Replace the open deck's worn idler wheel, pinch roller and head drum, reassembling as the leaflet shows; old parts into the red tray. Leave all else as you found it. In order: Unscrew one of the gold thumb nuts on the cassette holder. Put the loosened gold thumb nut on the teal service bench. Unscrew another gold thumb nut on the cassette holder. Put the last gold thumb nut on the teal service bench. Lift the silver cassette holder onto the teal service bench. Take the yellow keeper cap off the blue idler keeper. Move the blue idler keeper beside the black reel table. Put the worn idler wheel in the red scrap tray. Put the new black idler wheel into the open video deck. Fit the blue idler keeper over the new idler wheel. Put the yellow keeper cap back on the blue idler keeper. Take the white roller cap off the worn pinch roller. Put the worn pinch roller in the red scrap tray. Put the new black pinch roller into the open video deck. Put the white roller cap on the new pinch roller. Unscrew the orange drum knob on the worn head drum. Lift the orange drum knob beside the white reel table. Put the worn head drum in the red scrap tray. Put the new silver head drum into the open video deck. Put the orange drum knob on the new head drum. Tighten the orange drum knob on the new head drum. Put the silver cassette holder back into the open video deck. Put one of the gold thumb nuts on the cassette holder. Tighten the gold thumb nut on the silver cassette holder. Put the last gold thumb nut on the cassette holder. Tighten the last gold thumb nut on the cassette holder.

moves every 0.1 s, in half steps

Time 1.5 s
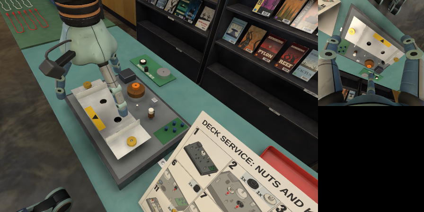C548 R471566320500600500431500572142t500418647i571541647m429541647e403483270

hold
B504499500
B516496500
B531491500
B544488499
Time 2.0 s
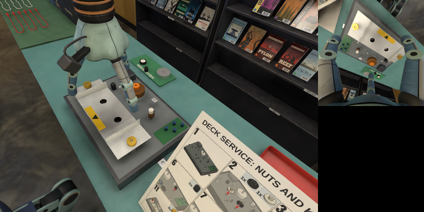C548 R479566324500600500431500572142t500418647i571541647m429541647e409483273

B551486499
B554485500
B550486500
B542489499
B530492499
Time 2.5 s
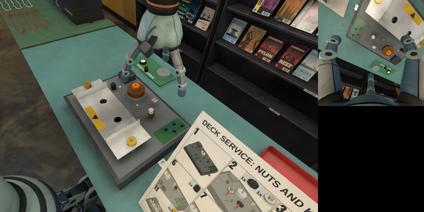C548 R504566337500600500431500572142t500418647i571541647m429541647e433483287

B514496500
hold
hold
hold
hold
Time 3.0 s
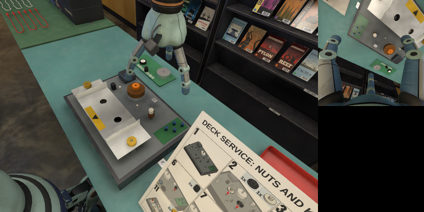C548 R505566338500600500431500572142t500418647i571541647m429541647e436483288

hold
hold
hold
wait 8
R498502494t500502500i498499500m502499500
R493504488t500511500i491495500m509495500
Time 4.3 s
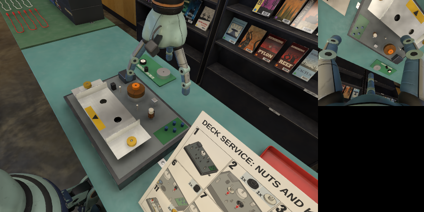C548 R505566337500600500431500572142t500420647i569540647m431540647e436483288

R489506479t500506502i493496503m507496503
R484508469t500516504i479488505m521488505
R479510457t500506499i494497499m506497499
R475512452t500505498
R470516448t500502497i501501496m499501496
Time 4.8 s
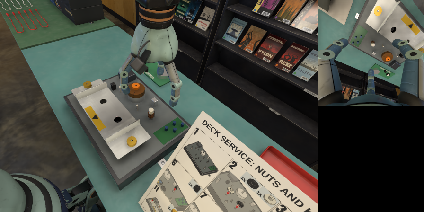C548 R499569327500600500431500572115t500433647i556533648m444533648e430481284

R470518446t500505499i495497498m505497498
R472520448t500508499i491495499m509495499
R475524452t500510500i490494500m510494500
R477530453t500509500i490494500m510494500
R477536455t500507500i492495500m508495500
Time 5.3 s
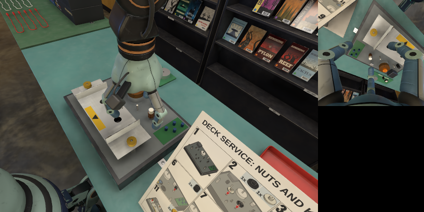C548 R492576313500600500431500572089t500445647i544526647m456526647e420480279

R479542463t500505500i490494500m510494500
R484544471t500506500i492495500m508495500
R489540481t500507500i490494500m510494500
R493532486t500511500i492495500m508495500
R495522492t500512500i491495500m509495500
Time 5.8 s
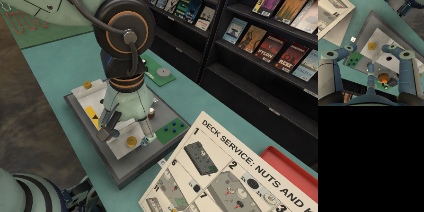C548 R488586307500600500431500572061t500457647i532518647m468518647e419480279

R498512496t500512500i496498500m504498500
R500504498t500511500i496498500m504498500
Rt500509498i488493496m512493496
R500500500t500504500i498499500m502499500
Rt500512496i485492494m515492494
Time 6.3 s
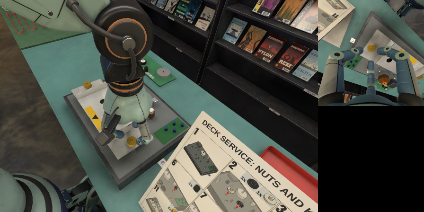C548 R488587306500600500431500572038t500471646i522513645m478513645e419480279

Rt500501501i502501502m498501502
R500506500t500503499i495497499m505497499
R500510500t500496502i507504503m493504503
R500512502
R498512502
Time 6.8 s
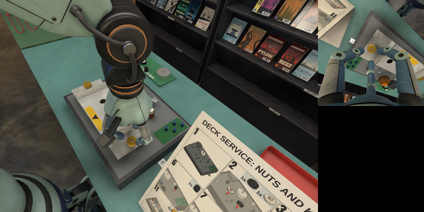C548 R488589307500600500431500572038t500473646i523513646m477513646e420480280

R498512500
R498512500
R498512502
R500510502
R500510500
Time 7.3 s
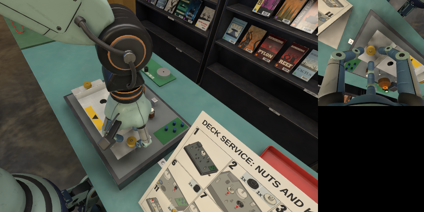C548 R488592307500600500431500572040t500473646i524514646m476514646e422480280

R500512500
R500512500
R500512500
R500510498
R500506500
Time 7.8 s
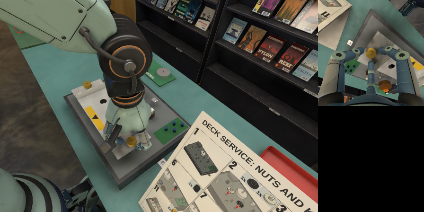C548 R488595307500600500431500572040t500473646i524514646m476514646e424480281

R500504500
hold
R500504500
R500504502
R500504502
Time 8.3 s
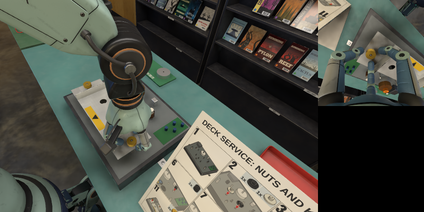C548 R488596307500600500431500572040t500473646i524514646m476514646e424480282

R500504500
R500506500
R500506500
R500500500
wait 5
R500498498
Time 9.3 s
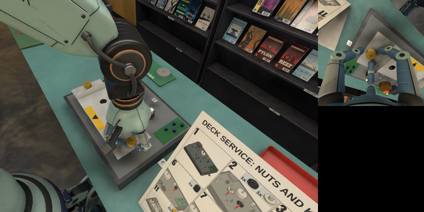C548 R488597307500600500431500572040t500473646i524514646m476514646e425480282

R500496498
R500496500
hold
hold
R502500498
R502500496t500509497i489493496m511493496
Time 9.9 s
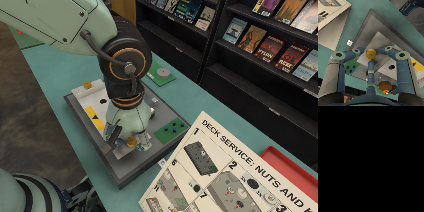C548 R488596307500600500431500572040t500473646i525514646m476514646e424480282

Rt500502500i497498500m503498500
Rt500512495i484491493m516491493
Rt500497501i502501501m498501501
Rt500497502i504502502m496503502
Ri503502502m496502503
